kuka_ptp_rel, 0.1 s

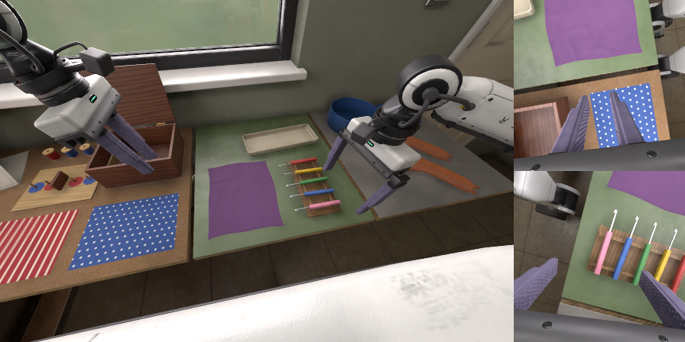R joints 67 70 -60 128 -87 99 -43, 343 -278 123, -2 7 -100, 99 16 -1, 128. L joints 119 50 -110 105 -64 79 -40, 442 188 202, 0 -21 -98, -100 1 -1, 32. Torso joints 306. Base. Head -10 52. Camera 144 -13 498, 61 -11 -79, -17 -98 0

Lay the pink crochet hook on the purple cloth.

R: PTP_REL {A1 2.71, A2 -1.07, A3 -2.80, A4 0.25, A5 -0.16, A6 -0.02, A7 3.64}
L: PTP_REL {A1 0.23, A2 -0.03, A3 0.14, A4 -0.13, A5 0.23, A6 0.30, A7 -0.02}
SET_torso({t1 -2.5})
